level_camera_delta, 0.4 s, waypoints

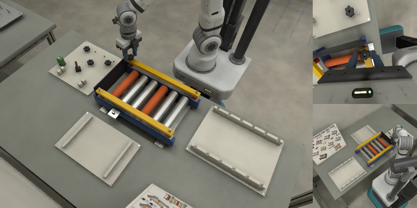R -103 771 767, -1 100 0, 69 0 73, 44. Base. Camera 1722, 2 84 55, 100 -2 0

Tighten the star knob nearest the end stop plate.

R500500500500389500500 B500500500
